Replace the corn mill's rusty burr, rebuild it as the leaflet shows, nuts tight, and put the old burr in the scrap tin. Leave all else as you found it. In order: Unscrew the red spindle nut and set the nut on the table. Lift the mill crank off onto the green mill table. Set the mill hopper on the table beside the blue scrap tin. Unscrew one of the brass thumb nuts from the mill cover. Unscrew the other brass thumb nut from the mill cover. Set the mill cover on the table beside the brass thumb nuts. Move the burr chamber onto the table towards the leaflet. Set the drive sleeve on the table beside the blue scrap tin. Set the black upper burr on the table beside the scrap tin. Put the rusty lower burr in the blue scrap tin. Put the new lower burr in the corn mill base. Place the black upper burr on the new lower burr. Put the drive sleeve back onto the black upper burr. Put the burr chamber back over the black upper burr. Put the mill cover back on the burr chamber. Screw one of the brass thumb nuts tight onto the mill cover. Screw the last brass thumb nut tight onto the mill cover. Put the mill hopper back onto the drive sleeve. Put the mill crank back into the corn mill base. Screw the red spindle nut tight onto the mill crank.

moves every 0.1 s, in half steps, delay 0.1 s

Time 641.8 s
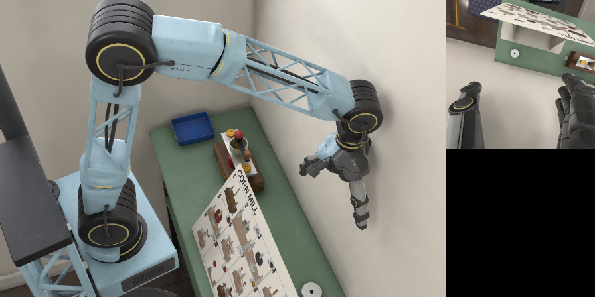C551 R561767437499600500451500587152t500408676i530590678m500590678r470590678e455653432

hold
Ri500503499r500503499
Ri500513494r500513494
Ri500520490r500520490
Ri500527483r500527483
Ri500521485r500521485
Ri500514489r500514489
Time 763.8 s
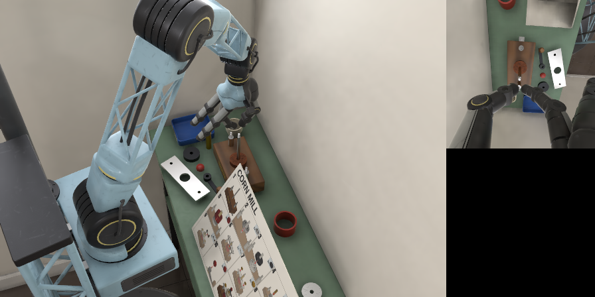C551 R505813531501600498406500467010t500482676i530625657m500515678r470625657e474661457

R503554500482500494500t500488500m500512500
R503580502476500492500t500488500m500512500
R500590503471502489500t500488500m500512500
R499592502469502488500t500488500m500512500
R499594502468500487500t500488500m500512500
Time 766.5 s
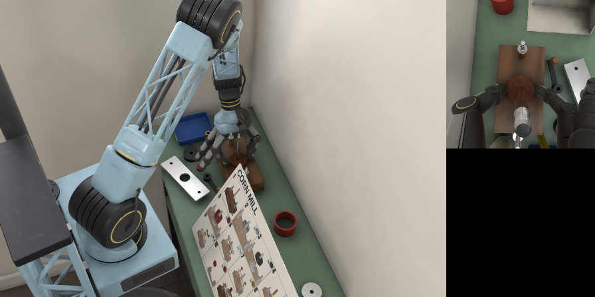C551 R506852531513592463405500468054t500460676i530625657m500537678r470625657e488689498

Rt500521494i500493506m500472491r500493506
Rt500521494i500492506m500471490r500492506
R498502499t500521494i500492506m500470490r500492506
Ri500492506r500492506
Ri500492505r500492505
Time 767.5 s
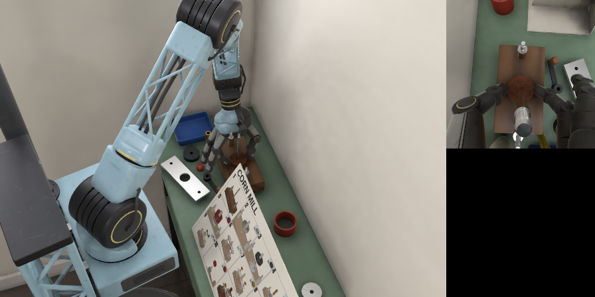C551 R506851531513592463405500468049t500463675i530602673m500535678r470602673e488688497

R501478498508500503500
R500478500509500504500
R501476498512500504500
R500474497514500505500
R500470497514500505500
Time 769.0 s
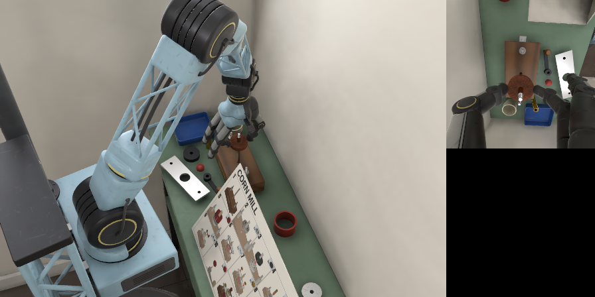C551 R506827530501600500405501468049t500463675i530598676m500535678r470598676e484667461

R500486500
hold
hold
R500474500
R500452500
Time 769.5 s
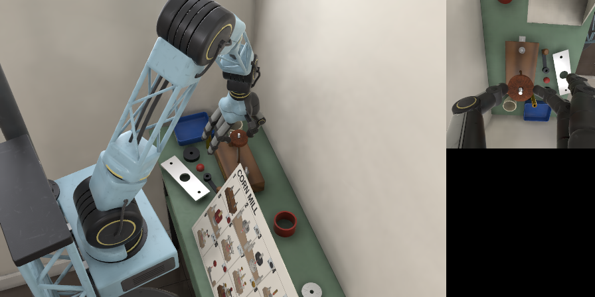C551 R506825530500600499405500468049t500463675i530598676m500535678r470598676e483666459

R498432499
R495432504
R485450517
R469478532
R452514552500496500500
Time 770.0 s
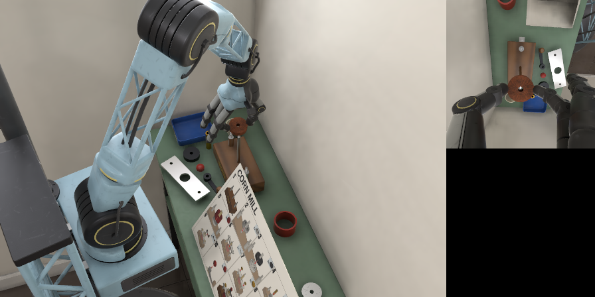C551 R505811531500600500405500468049t500463675i530598676m500535678r470598676e476661454

R441538564500490500500
R437554566500484500500
R439558564502482501500
R439562560502482501500
R439562560502482501500
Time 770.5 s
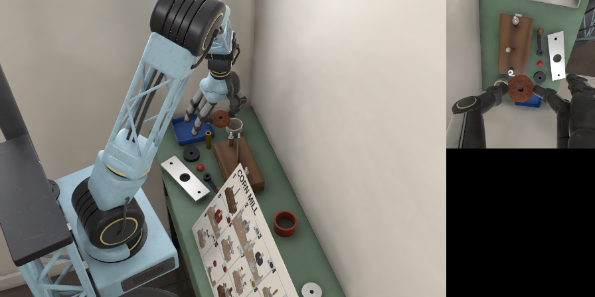C551 R491821546500600499409500459049t500463675i530598676m500535678r470598676e480667468

R439564560500480500500
R441566558501480498500
R440568555503482500500
R444570551502484501500e493548581
R454568543502486501500e490546575
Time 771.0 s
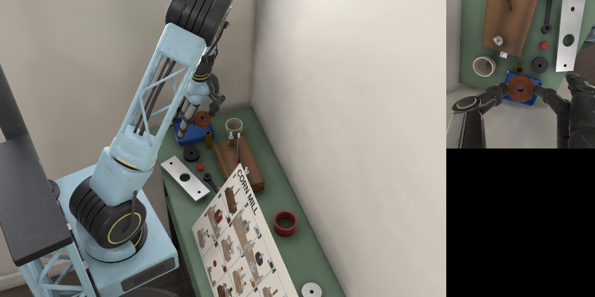C551 R474840562500600499418499443049t500463675i530598676m500535678r470598676e483682493

R463562535501488498500e490542565
R479548519e496532544
R494534505e498522526
R501516498e500510510
R500504497e499502502
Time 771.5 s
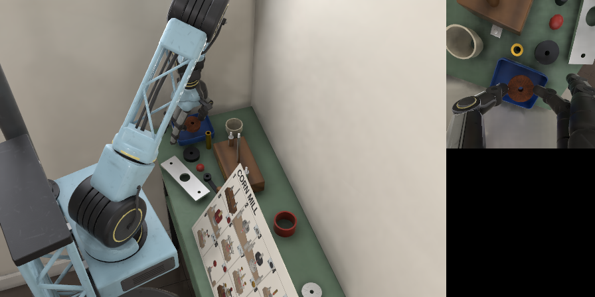C551 R468853569500600499422500438049t500463675i530598676m500535678r470598676e482690504

Re498498499
hold
hold
hold
R504514501
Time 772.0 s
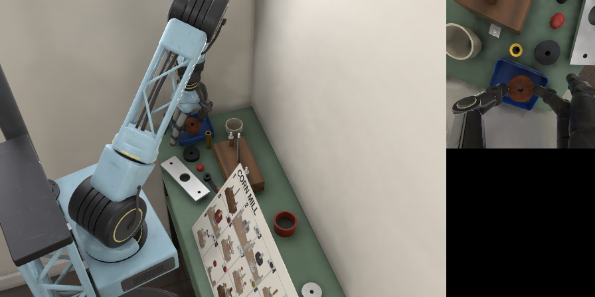C551 R468854569500600500422500438049t500463675i530598676m500535678r470598676e482690504

R508532503
R508542503
R502536501
R498524499
R498516499
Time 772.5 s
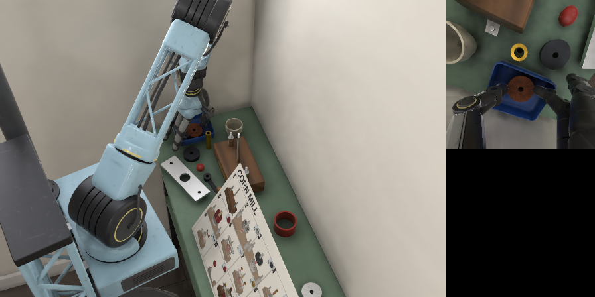C551 R469863569500600500422500438049t500463675i530598676m500535678r470598676e483696509

R500508500
hold
hold
R500498500
hold
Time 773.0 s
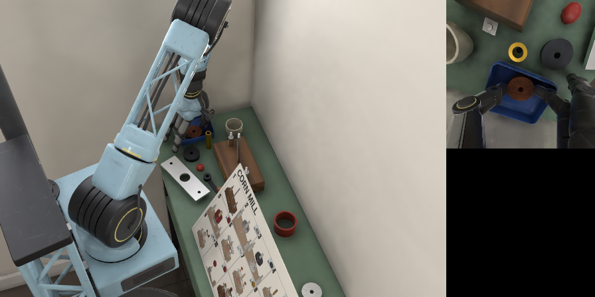C551 R469863569500600500422500438049t500463675i530598676m500535678r470598676e483696510

hold
hold
R500498500
hold
hold
hold
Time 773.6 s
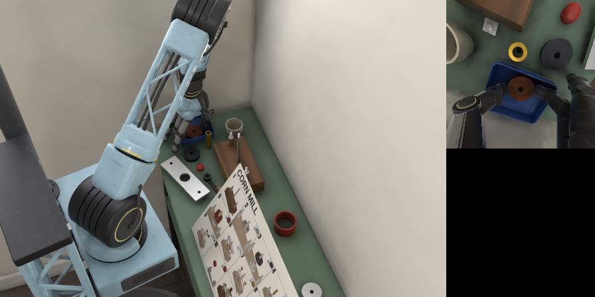C551 R469863569500600500422500438049t500463675i530598676m500535678r470598676e483696510

Rt500519495m500472491
R500500500t500509498m500486497
Rt500499500m500499500
Rm500501500
hold
Rt500499500
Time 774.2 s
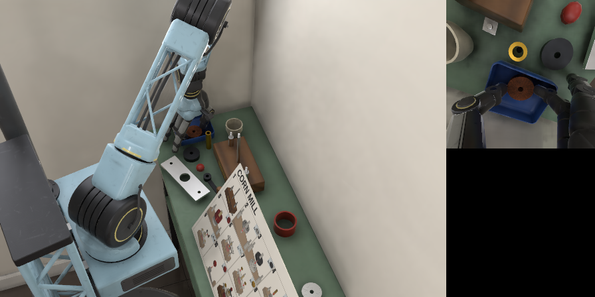C551 R469863569500600500422500438052t500461676i530598676m500536678r470598676e483696510

Rm500501500
Rt500495500i500503498m500504500r500503498
Rt500495500i500514491m500505500r500515491
Rt500496500i500516490r500516490
Ri500516489m500502500r500516489
R501494498i500513490r500513490
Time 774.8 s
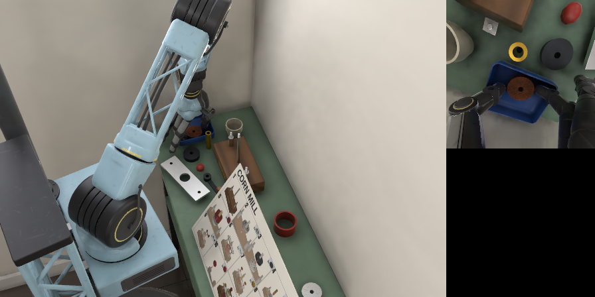C551 R469863569500600500422500438061t500456676i530613666m500541678r470613666e483696510

R501484498i500510492r500510492
R501468498i500507494r500507494
R501450498i500504497
R504428495
R507406490
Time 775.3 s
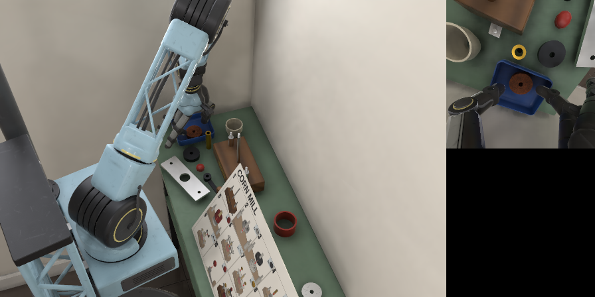C551 R469855569500600500422500438062t500456676i530624657m500541678r470624657e483692506

R515396479
R523394468
R532398459
R536402450
R541408443
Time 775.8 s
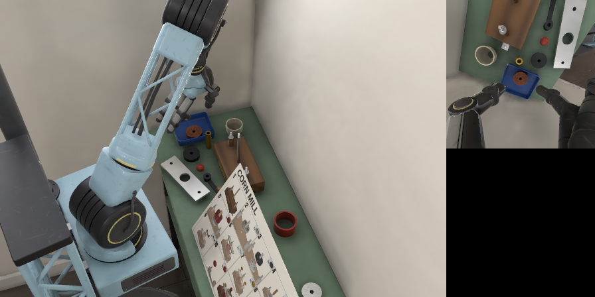C551 R475827560501600501422501438062t500456676i530624657m500542678r470624657e481674481

R545414438
R548420434
R549424429
R551428426
R554430423
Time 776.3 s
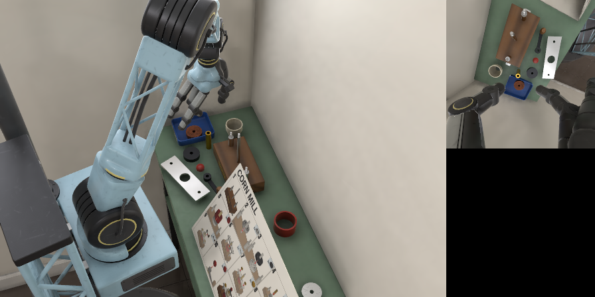C551 R486808545500600501422501438062t500456676i530624657m500542678r470624657e476663461

R553434420
R554438418
R555442417
R558446413
R557448411
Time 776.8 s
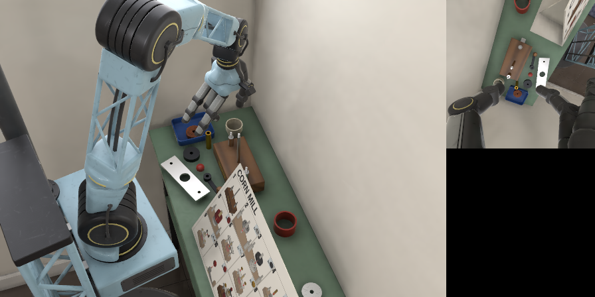C551 R501790522500600501422500438062t500456676i530624657m500542678r470624657e457653440

R557450411m500501500
R545464431t500499500
R525482462
R511494485m500501500
R506496492
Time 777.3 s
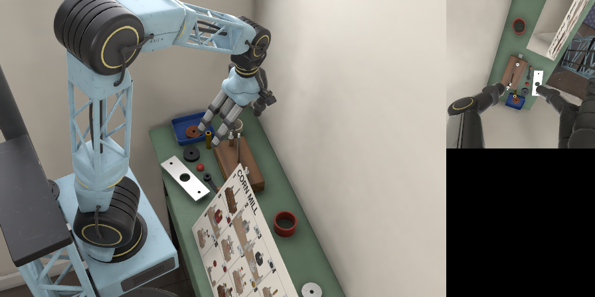C551 R510783508499600501422500438063t500456676i530624657m500542678r470624657e445651436

R504496491
R505496489
R507496490
R507496490500502500500
R507496490
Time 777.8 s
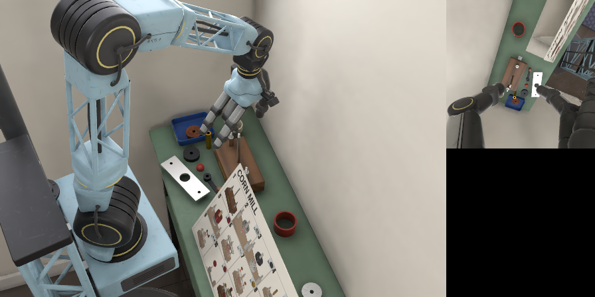C551 R511782506500600500422500438064t500455676i530624657m500543678r470624657e444651436

R504496491
R504496491
R506498492498502499500e503500492
R507498490e507500487
R508496489500502500500e507500487
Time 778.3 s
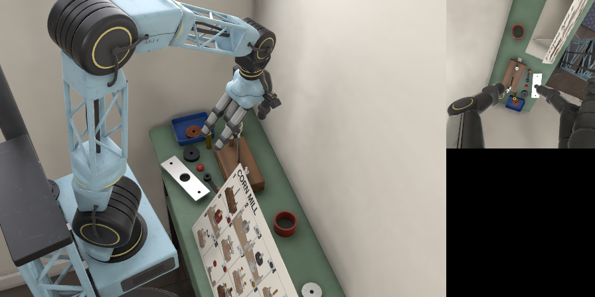C551 R512781504500600500421500439064t500455676i530624657m500543678r470624657e443650435

R507494487e504500488
R505494489e502500487
R507496490e504500488
R507496490500502500500e504500491
R506496492e503500490
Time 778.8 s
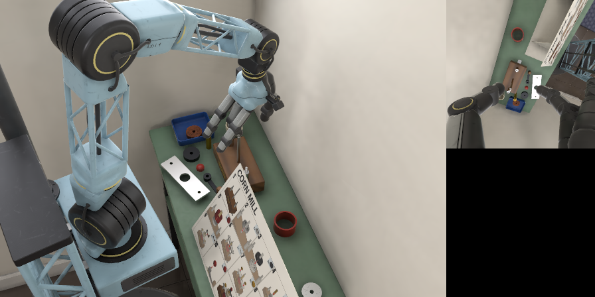C551 R514780501500600500420500440064t500455676i530624657m500543678r470624657e444650432

R504496491e501500491
R507494487500502500500e499500492
R510494483500506500500e494498495
R514494478500508500500e492498497
R513494475500508500500e490498497
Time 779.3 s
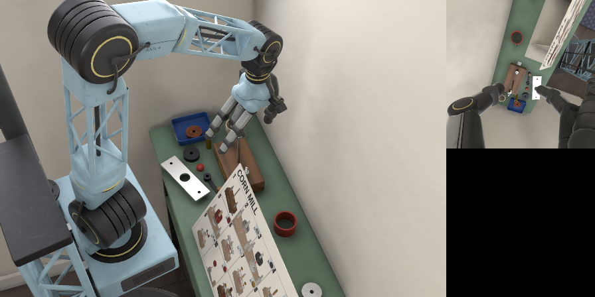C551 R516779498500600500418500442064t500455676i530624657m500543678r470624657e443650431

R513492475500508500500e493500493
R513492475500510500500e502500484
R515492476500510500500e509502474
R515492476500508500500e513502468
R521490464500514500500e525506449
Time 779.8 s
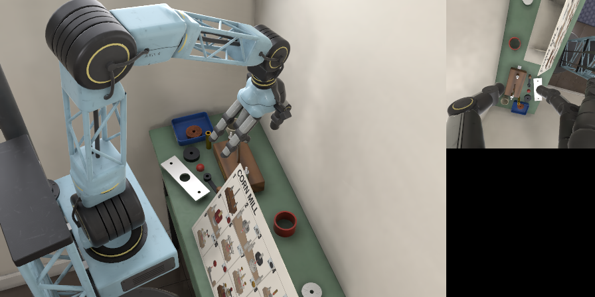C551 R520777492500600500414500449064t500455676i530624657m500543678r470624657e443650427

R535486439500526500500e537510418
R546484420500536500500e546518395
R549488415500540500500e546524392
R546494420499540502500e533522417
R542500424497540500500e508510459
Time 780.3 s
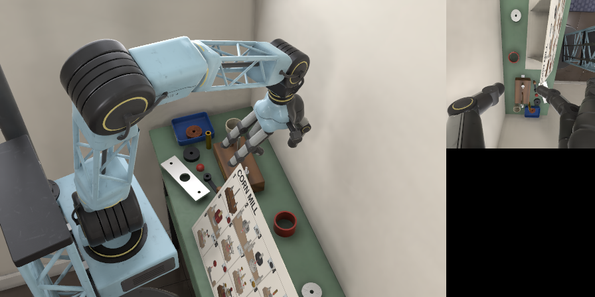C551 R530774475500600501404500473064t500455676i530624657m500543678r470624657e452654406

R541504426498540499500e491500491
R540508428498540499500e487496508
R539514429498538499500e492496511
R538520431498538499500e497496518
R537526433498540499500e502494524
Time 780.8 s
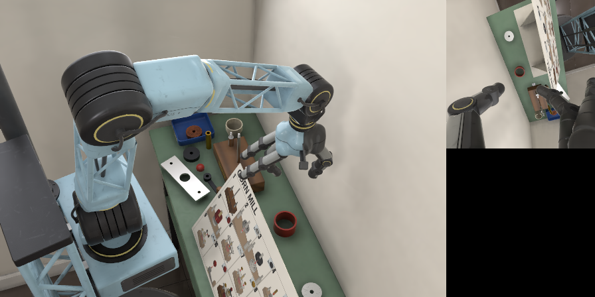C551 R541777454500600501401500512064t500455676i530624657m500543678r470624657e453655401

R534530436500540500500e511498515
R532536439500540500500e522506496
R530544438498538499500
R528552444498538499500
R526558450498540499500
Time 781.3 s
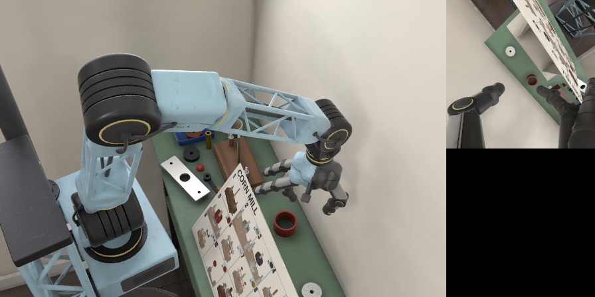C551 R549787438500600500411499546064t500455676i530624657m500543678r470624657e459657399

R524564453500540500500
R521570454500538500500
R519578460498538499500
R517584466498540499500
R513572475500532497500
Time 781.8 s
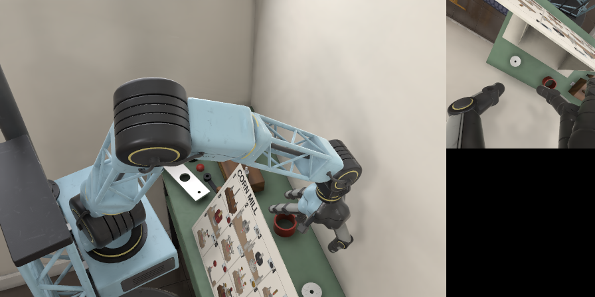C551 R554804428499600500430499572064t500455676i530624657m500543678r470624657e470662394

R506540485500516497500
hold
R499498502498500499500
hold
hold
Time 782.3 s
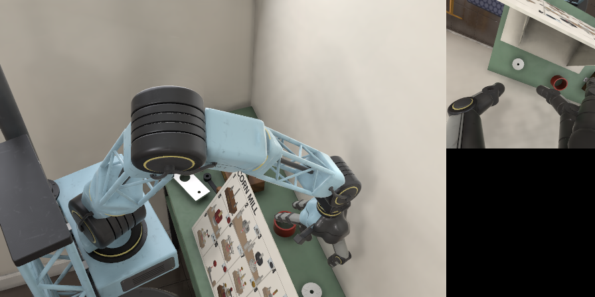C551 R556811425500600500439500579064t500455676i530624657m500543678r470624657e476665392

R503542492500514500500
R507588483500528500500
R511616481502530501500
R509614484500522500500e582552486
R503612490500512497500
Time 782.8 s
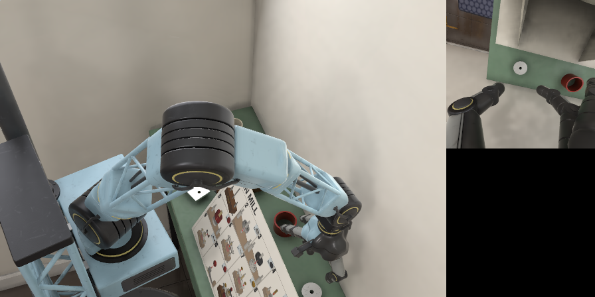C551 R557831422499600500454499589064t500455676i530624657m500543678r470625657e491673389

R502612494
R501604498
R500592500
R500570500
R500548500
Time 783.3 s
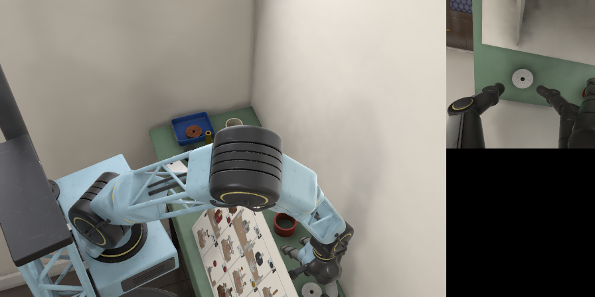C551 R557856421500600500456500590064t500455676i530624657m500543678r470625657e509686391

R500522500
R500506500500500500500
hold
hold
R495514504
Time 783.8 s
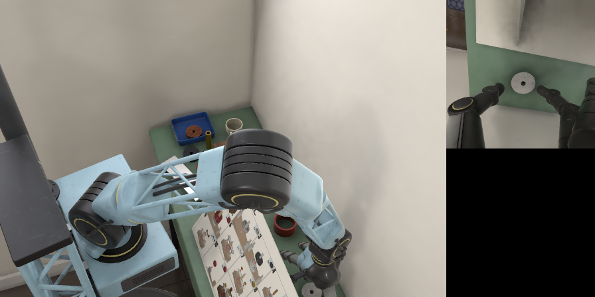C551 R558859421500600500456500590064t500455676i530624657m500543678r470625657e511688392

R490528507
R493534507
R496526505
R499514502
hold
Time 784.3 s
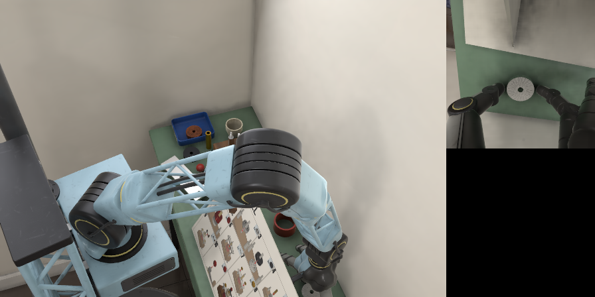C551 R556865422500600500456500590064t500455676i530624657m500543678r470625657e516691395

hold
R501504498t500502501m500499501
Rt500505500m500496500
hold
Rt500505500m500495500
Rt500505500m500496500
Rt500505500m500496500
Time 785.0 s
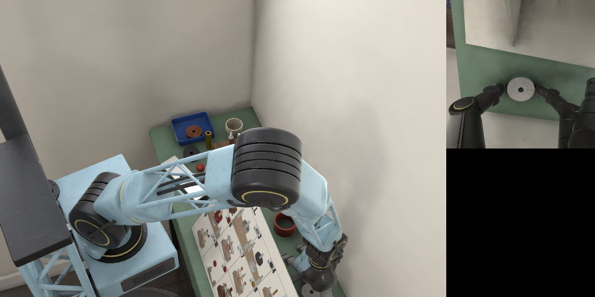C551 R556865422500600500456500590060t500458676i530624657m500540678r470625657e516691395

Rt500505500m500496500
Rt500505500m500496500
Rt500505500m500496500
Rt500505500m500496500
Rt500505500m500501500
Rt500503499m500496499
Rt500510498i500495504m500484497r500495505
Rt500517496i500493506m500473493r500493506
Rt500520495i500492506m500471492r500493506
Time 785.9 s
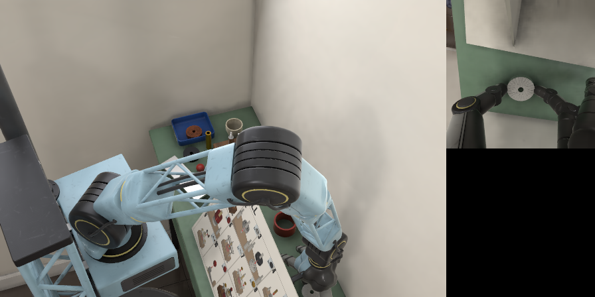C551 R556865422500600500456500590050t500462676i530622659m500535677r470623659e516691395

Rt500522494i500492506m500472491r500492506
Ri500492506r500492506
Ri500492505r500492506
Ri500492505r500492505
R497500500i500492505r500492505
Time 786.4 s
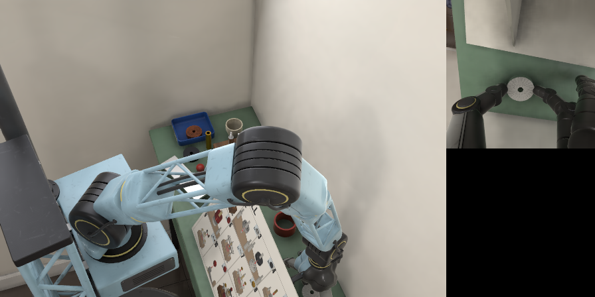C551 R557865422500600500456500590049t500462675i530608669m500534677r470609669e516691395

R497478500i500492505r500493504
R499450502i500492505r500493504
R499416502i500493503m500472491
R498394506500498500500e424444475
R497384510500492500500i500497501r500497501
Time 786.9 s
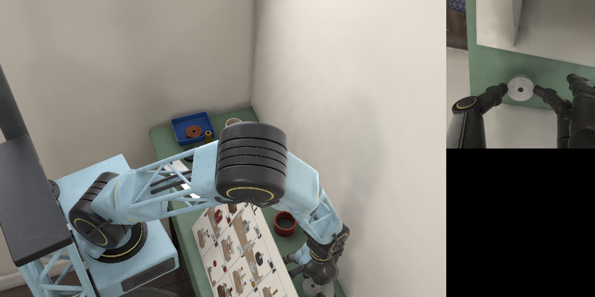C551 R556850423500600500455500590049t500463676i530597675m500535677r470600674e505682392

R495384516500484500500
R494386525502478501500i500498501r500497501
R493386534502476501500r500497501
R490390545500472503500
R484398555499470502500
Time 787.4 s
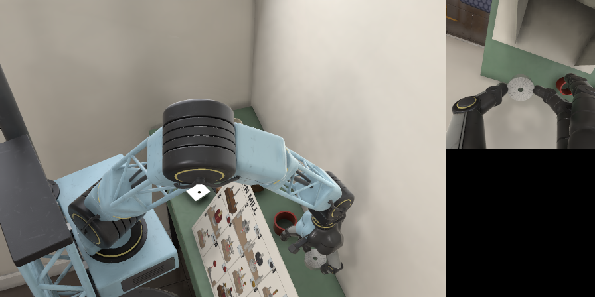C551 R555824428501600500442500581049t500463676i530595676m500535677r470596676e488670391

R481408568500468500500
R475416578502468501500
R471426588502466501500e462478525
R468438595500464503500e472484524
R463452599500464503500
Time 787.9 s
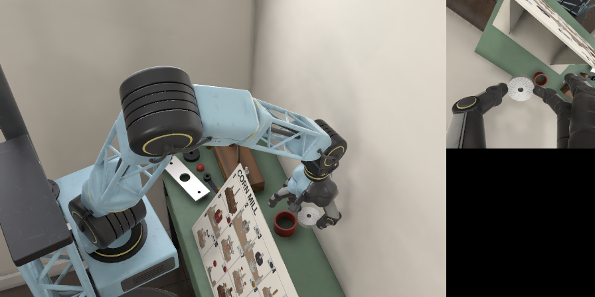C551 R548801450500600500419501559049t500463676i530595676m500535677r470595676e472660400

R459460604502464501500
R457470607502462501500
R454480608502462501500
R453488609500462500500
R451494608500464500500
